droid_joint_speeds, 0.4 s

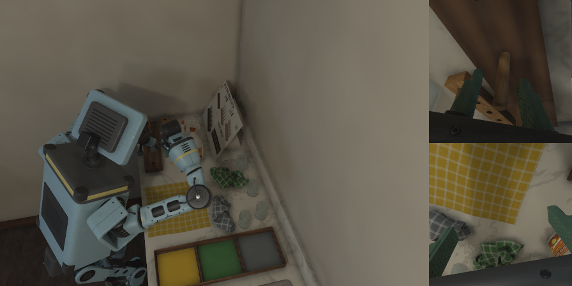R joints 128 34 -67 108 -68 115 -98, 407 -146 268, 0 0 -100, 0 100 0, 110. L joints 130 38 -105 126 -106 89 -66, 464 175 77, 38 19 -91, -45 90 0, 42. Torso joints 425. Base. Camera -114 -1002 1396, 47 52 -71, 75 -66 1

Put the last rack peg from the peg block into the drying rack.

[0.01, -0.01, 0.00, -0.01, 0.00, 0.00, 0.00, 0.00, 0.24, -0.01, 0.13, -0.09, 0.30, 0.07, -0.19, 0.62, -0.002, 0.000, 0.000, 0.000]
